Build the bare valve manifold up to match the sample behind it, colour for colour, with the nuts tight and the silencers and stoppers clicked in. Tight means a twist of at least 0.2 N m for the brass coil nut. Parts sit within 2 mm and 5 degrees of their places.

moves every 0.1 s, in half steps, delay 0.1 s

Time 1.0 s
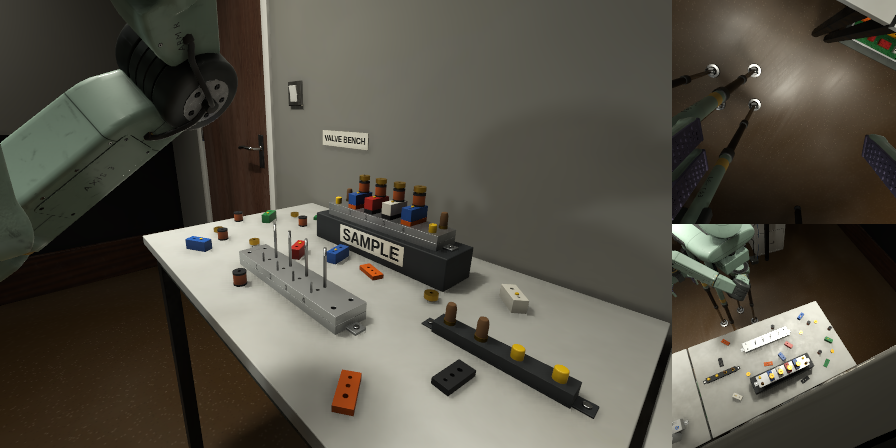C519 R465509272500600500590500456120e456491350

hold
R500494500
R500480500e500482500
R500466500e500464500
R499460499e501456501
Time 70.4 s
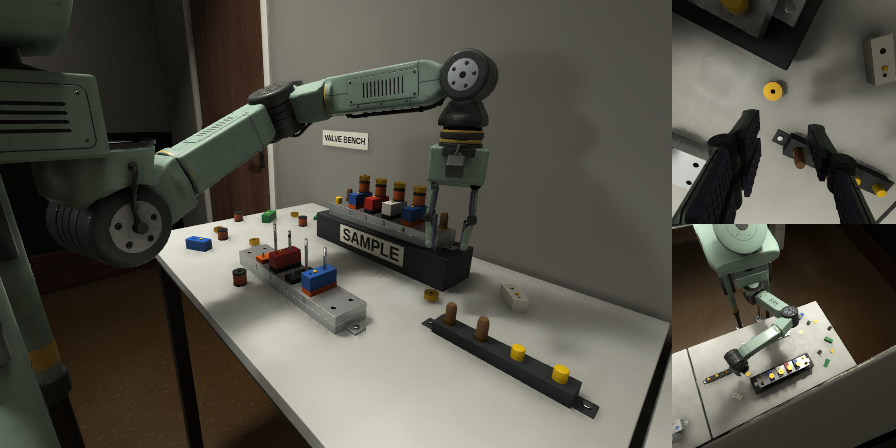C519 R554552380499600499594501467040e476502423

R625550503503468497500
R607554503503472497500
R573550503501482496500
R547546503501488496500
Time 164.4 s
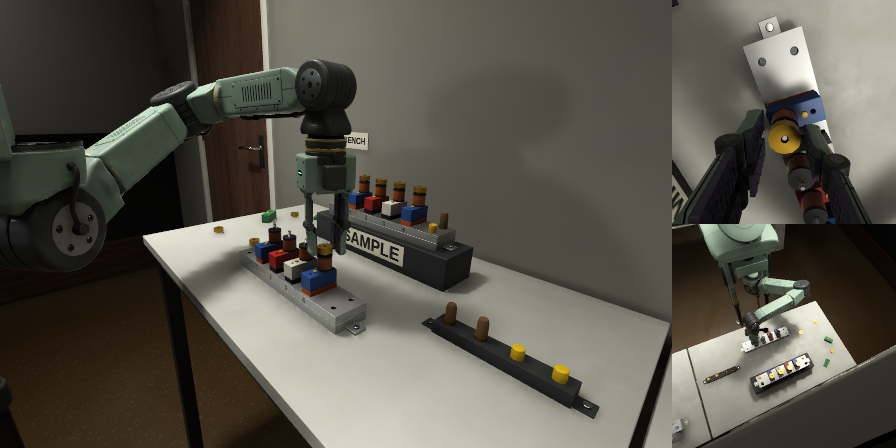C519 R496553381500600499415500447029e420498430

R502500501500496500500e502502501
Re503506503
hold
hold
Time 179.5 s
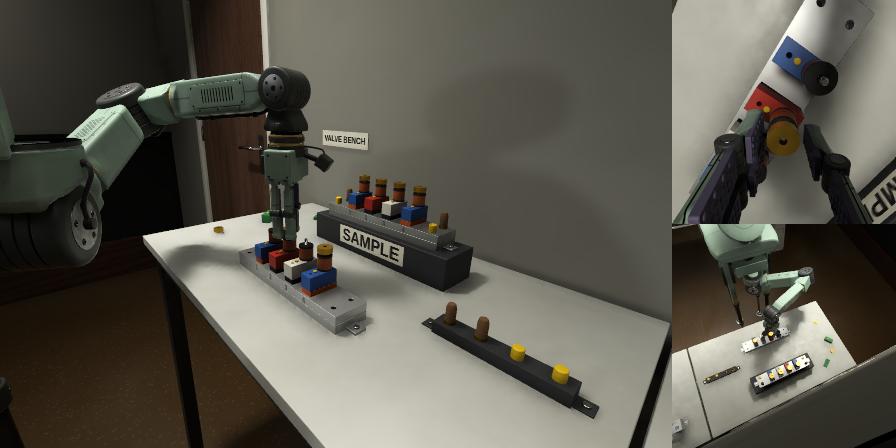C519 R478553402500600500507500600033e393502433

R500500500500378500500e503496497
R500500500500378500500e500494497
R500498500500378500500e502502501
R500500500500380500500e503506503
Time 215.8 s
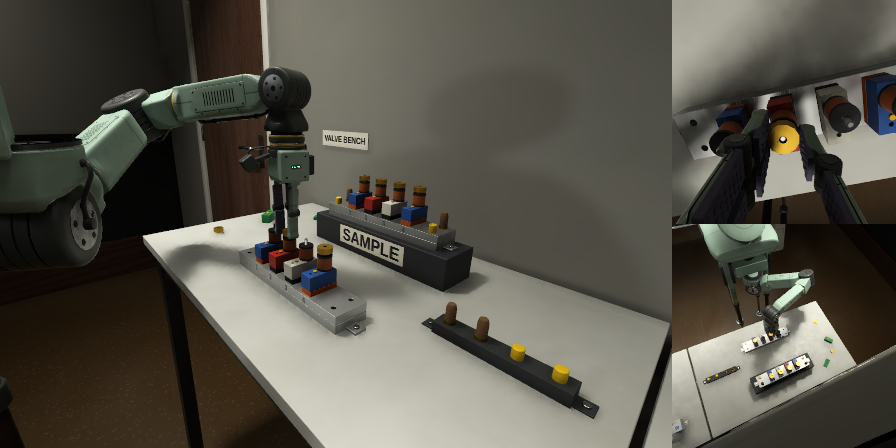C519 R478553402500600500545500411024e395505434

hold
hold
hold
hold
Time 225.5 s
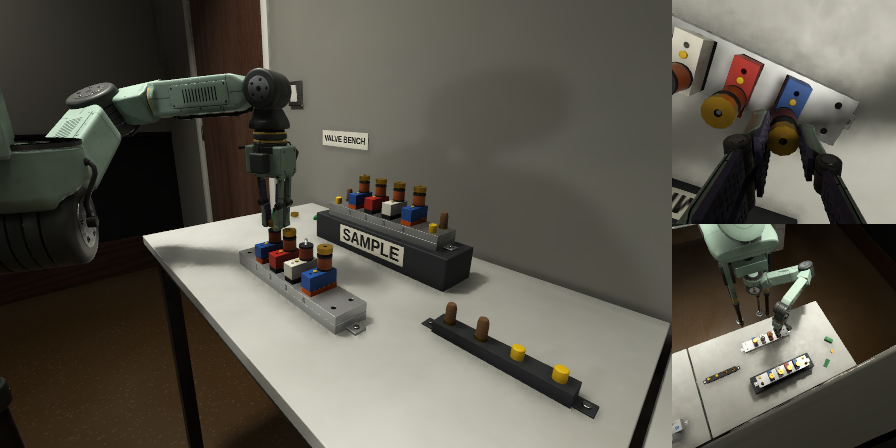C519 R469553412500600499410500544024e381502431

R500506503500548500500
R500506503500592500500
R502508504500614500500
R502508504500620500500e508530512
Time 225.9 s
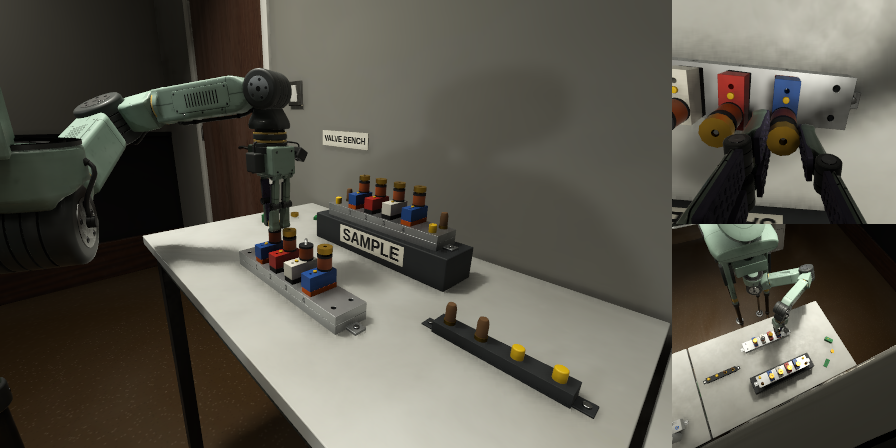C519 R469553412500600499446500584024e383510434

R502508504500618500500e500508503
R500508503500620500500e500508503
R500508503500622500500e500500500
R500508503500622500500e502504501
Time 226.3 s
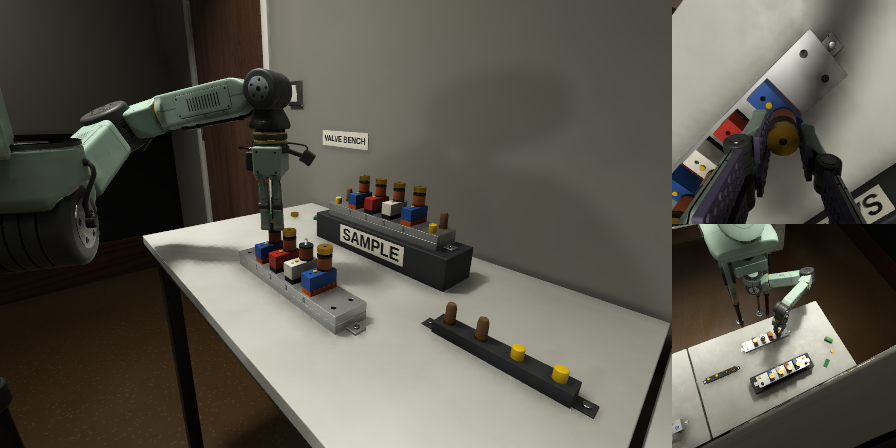C519 R469553412500600500529501596024e383510434

R500508503500620500500e500502500
R500508503500620500500e502506501
R500508503500622500500e499504502
R500508503500622500500e497494497
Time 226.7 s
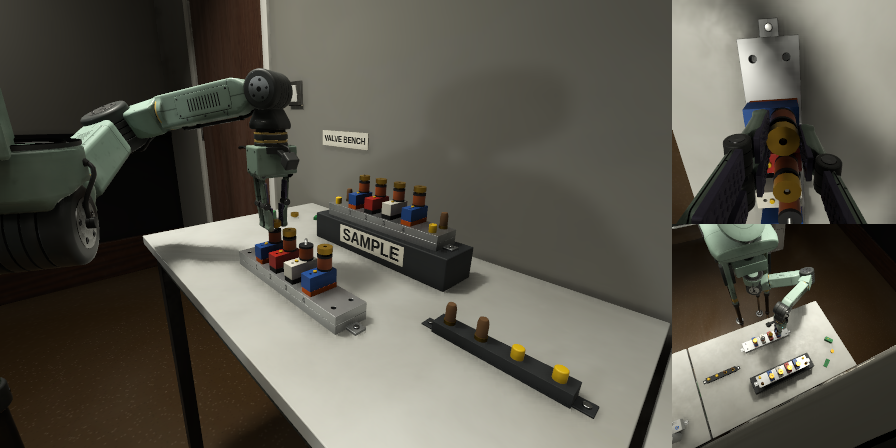C519 R469553412500600500591500540024e383511435

R500508503501622498500e500502500
R500508503501622498500e500502500
R500508503500618500500e500500500
R500508503500620500500e502504501
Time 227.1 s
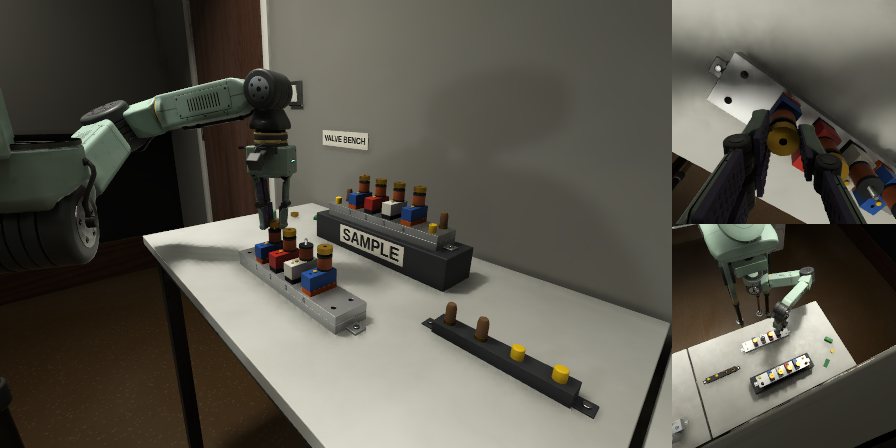C519 R469553412500600500590500456024e383510434

R500508503500622500500e500500500
R500508500501620498500e503510503
R500508500501620498500e510532510
R502508501500612500514e516546516
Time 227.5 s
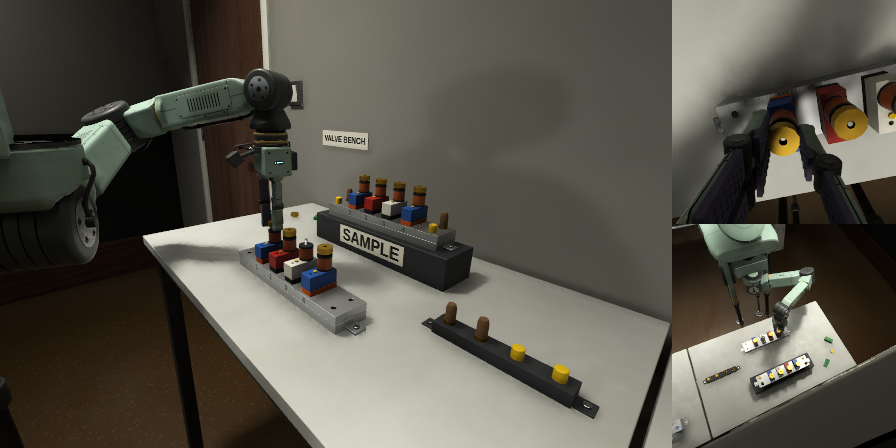C519 R469553412501600500524500403024e384513435

R502508501500572500509e512532510
Re505516504
R500500500500506500500
R498498499500494500500
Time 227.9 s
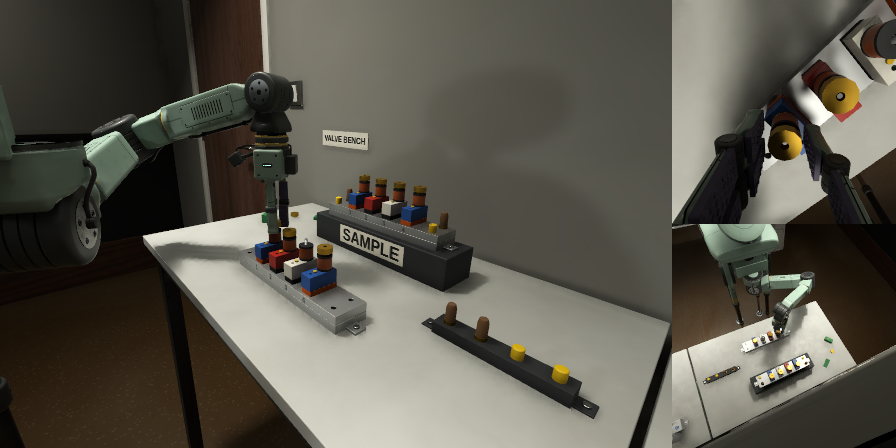C519 R469554413500600500493500400033e386517437

R499496502500452500500
R499496502500406500500
R500496500500384500500
R500498500500380500500e481438476
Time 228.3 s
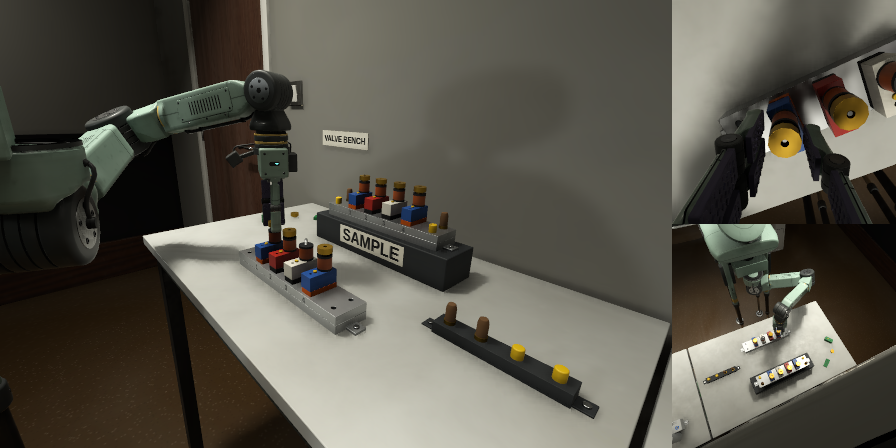C519 R469553412500600500546500411033e383510434

R500498500500378500500
R500498500500378500500e490466484
R500500500500380500500e498494496
R502500501500378500500e498498499
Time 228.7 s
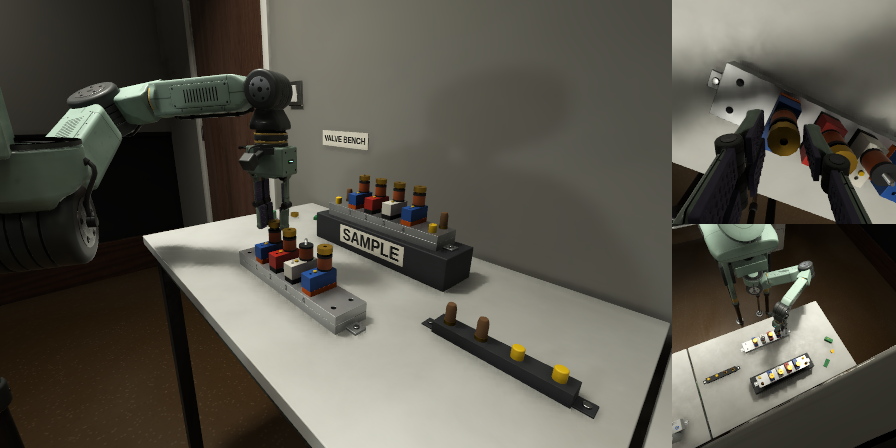C519 R469553412500600500598500479033e381502431

R500500500500378500500e498496499
R498500499500380500500e496498499
R500502500500382500500e497502500
R500500500500380500500e502508504
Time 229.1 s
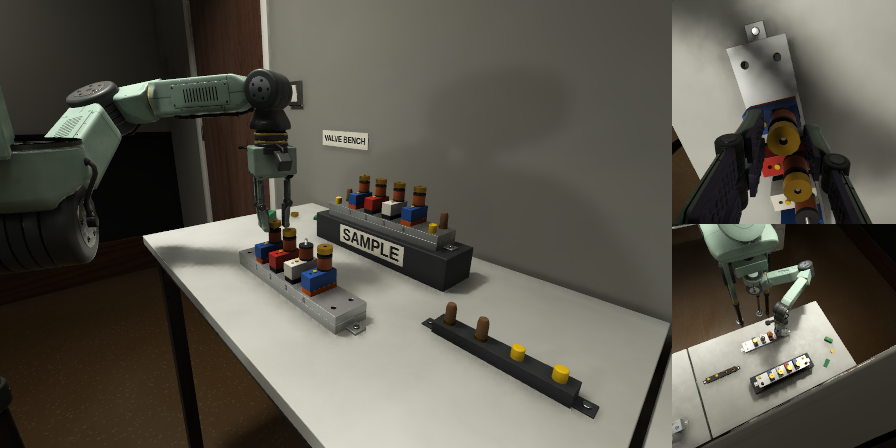C519 R469553412500600500578500562033e381502430

R500500500500378500500e498498499
R500500500500378500500e498496499
R499500502500378500500e500504500
R499500502500380500500e502504501
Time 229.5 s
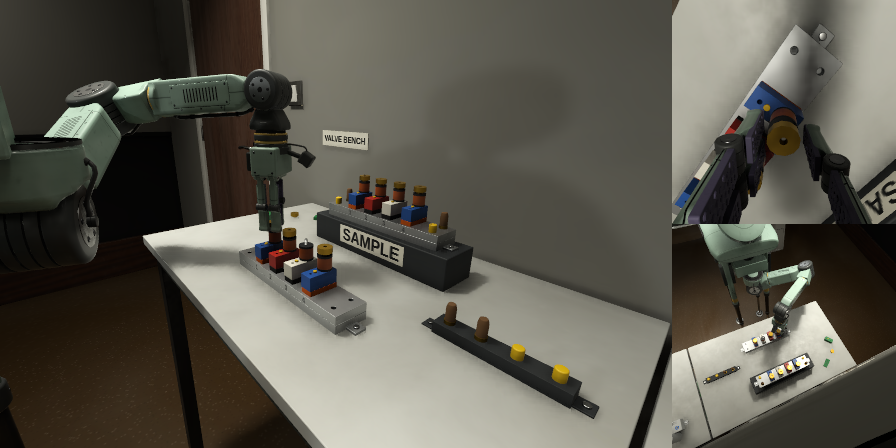C519 R469553412500600500501500600033e381502431

R500500500500380500500e500500500
R500500500500378500500e501498498
R500500500500380500500e500496497
R500500500500380500500e500500500
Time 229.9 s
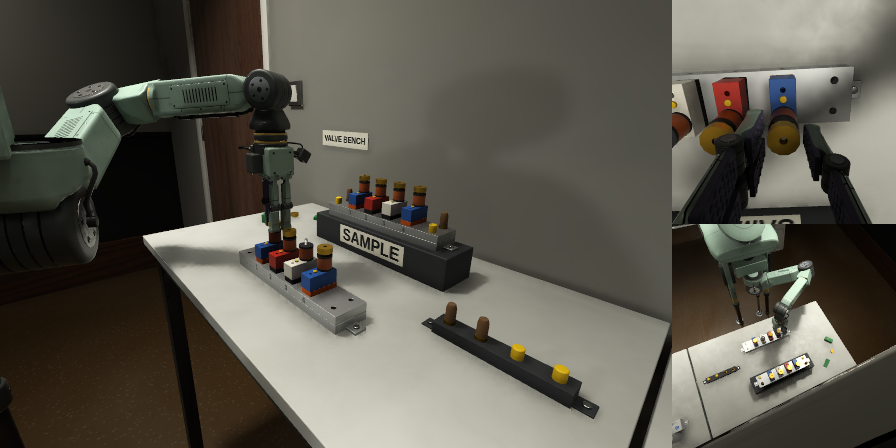C519 R469553413500600499424500565033e381502430

R500500500500380500500e502508504
R500502500500380500500e503504503
R500500500499382502500e503498500
R500498500499380502500e503498500
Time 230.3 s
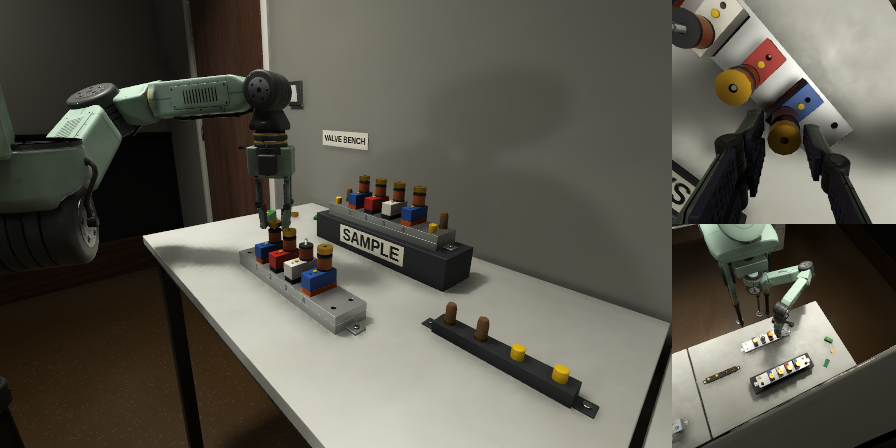C519 R469553413500600499401500483033e381502431

R500500500500378500500e499490494
R502500501500386500480
R500500500500430500500
R500500500500474500500
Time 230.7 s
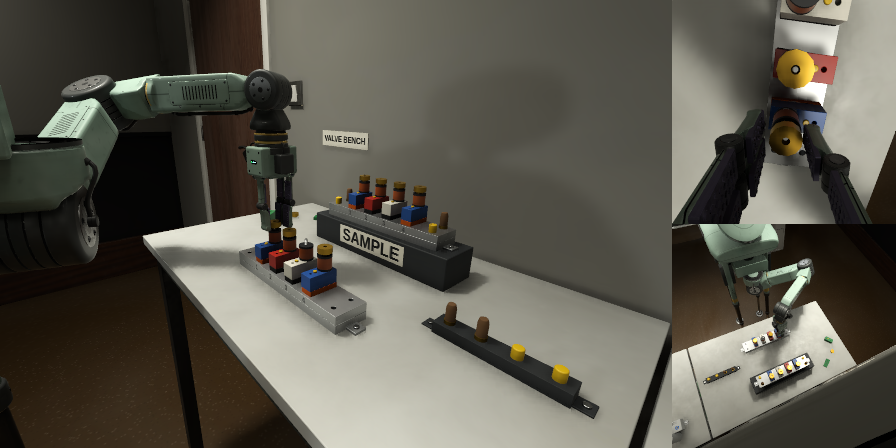C519 R469553413500600500439500420029e380497428

R500500500500496500500
hold
hold
hold
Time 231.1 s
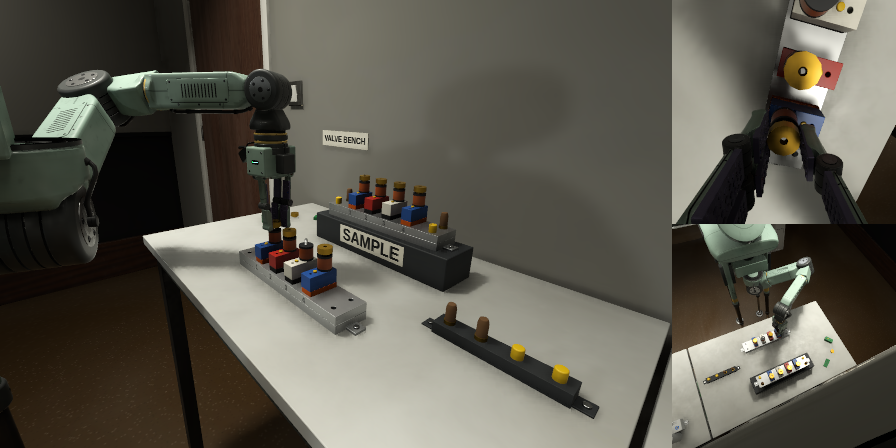C519 R469553412500600499441499419024e380497428

hold
hold
hold
R502500504501550498500e507532516
R502500504501598498500
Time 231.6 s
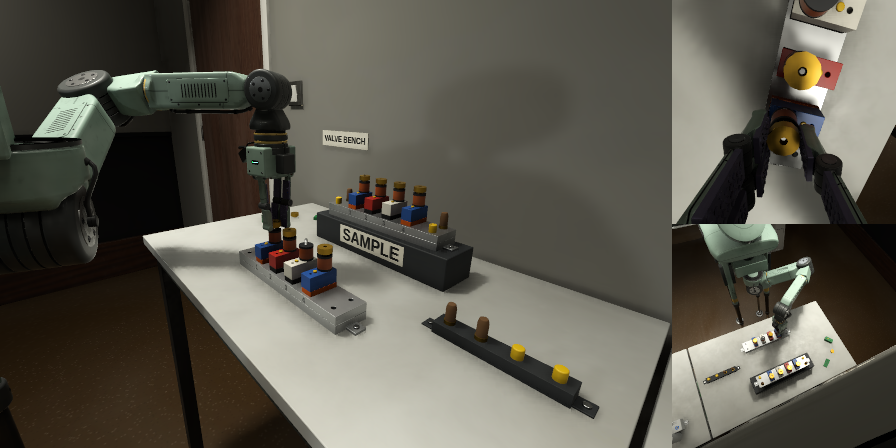C519 R469553412500600499438499421024e380499429

R502500504500618500500
R503500503500620500500
R502500501501622498500e510538516
R502498501500622497500e505526509
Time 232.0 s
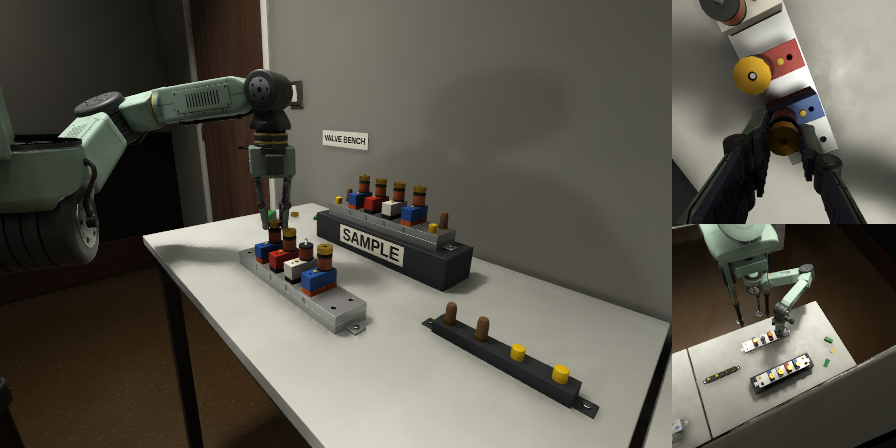C519 R469553412499600499400499493024e383509434

R502498501500620500500e500506503
R503498503500622500500e502502501
R502498501498622499500e500502500
R502498501498622499500e497494497
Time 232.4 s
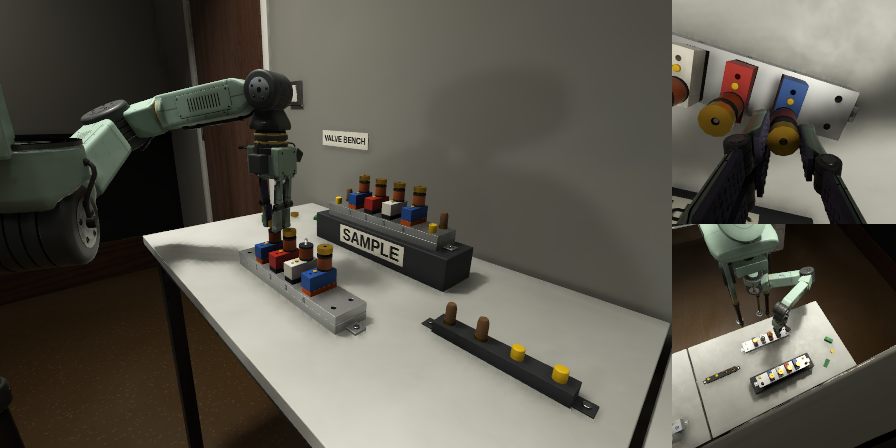C519 R469553412499600500431500572024e383511434

R502500501500618500500e500498500
R502500501501622498500e500500500
R502500501498620499500e500502500
R503500500498618499500e502504501
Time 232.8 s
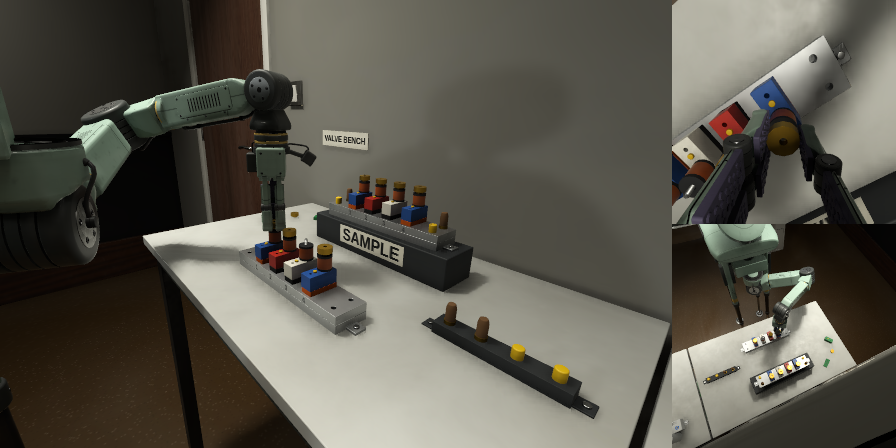C519 R469553412499600500511500599024e383510434

R502500501500618500500e500500500
R502498501500618500500e503506503
R502500501500620500500e500498500
R502500501500620500500e497492497
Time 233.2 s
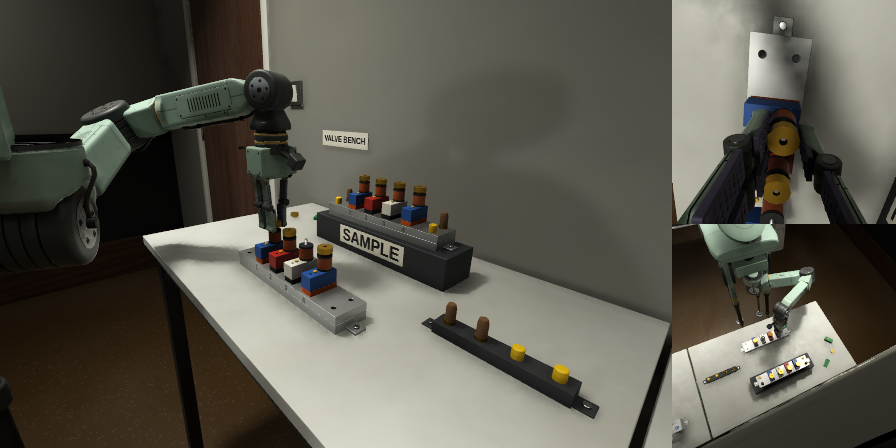C519 R469553412499600500582500557024e384511435

R502500501500622500500e500498500
R502498501500618500500e500498500
R502498501500618500500e500504503
R502498501500620500500e500498500
